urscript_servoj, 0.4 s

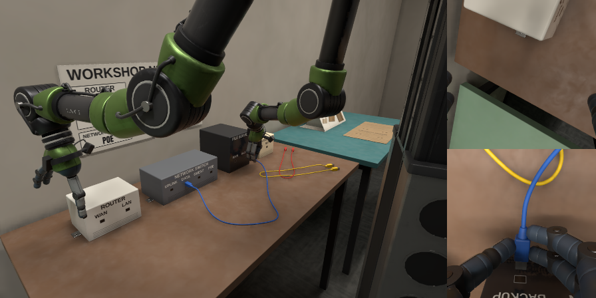R joints 34 0 79 -41 -60 -100, 399 -506 59, 8 -4 -100, 12 99 -3, 10, tips 0 -14 144, 12 13 146, -12 13 146. L joints 0 27 64 0 -111 0, 640 221 175, 34 0 -94, -94 0 -34, 126, tips 0 75 145, 12 -74 147, -12 -74 147. Torso joints 816. Base. Camera 27 560 514, 42 -84 -35, -90 -44 0
servoj([0.5894, 0.0059, 1.3724, -0.7070, -1.0515, -1.7440]) # right
rq_move(235) # right
set_thumb([0.000, -0.014, 0.144]) # right
set_index([0.012, 0.013, 0.146]) # right
set_middle([-0.012, 0.013, 0.146]) # right
servoj([0.0029, 0.4728, 1.1196, 0.0009, -1.9406, -0.0029]) # left
rq_move(0) # left
set_thumb([0.000, 0.075, 0.145]) # left
set_index([0.012, -0.074, 0.147]) # left
set_middle([-0.012, -0.074, 0.147]) # left
set_torso([0.816])
set_base([0.000, 0.000, 0.0000])

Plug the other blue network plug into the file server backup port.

servoj([0.5754, 0.0258, 1.3483, -0.7246, -1.0665, -1.7329]) # right
rq_move(255) # right
set_thumb([0.000, -0.008, 0.142]) # right
set_index([0.012, 0.008, 0.144]) # right
set_middle([-0.012, 0.007, 0.144]) # right
servoj([0.0028, 0.4733, 1.1183, 0.0008, -1.9401, -0.0028]) # left
set_base([0.000, 0.000, 0.0001])
